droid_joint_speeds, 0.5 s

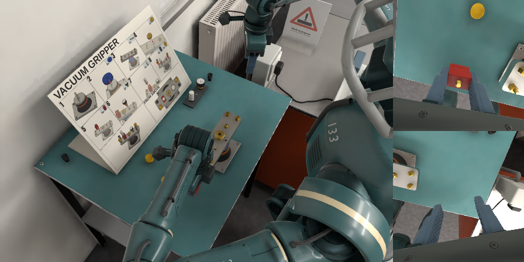R joints 107 45 -95 111 -77 92 -149, 416 -170 203, 0 0 -100, 57 -82 0, 50. L joints 93 57 -97 131 88 -85 -96, 339 197 100, 0 0 -100, 18 -98 0, 31. Torso joints 372. Base. Camera 121 498 892, 33 -46 -82, -81 -59 1

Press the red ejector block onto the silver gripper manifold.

[0.01, 0.00, 0.01, -0.01, 0.01, 0.01, 0.00, 0.55, 0.21, -0.15, 0.07, -0.06, 0.25, -0.10, 0.76, 1.00, -0.006, 0.000, 0.000, 0.000]
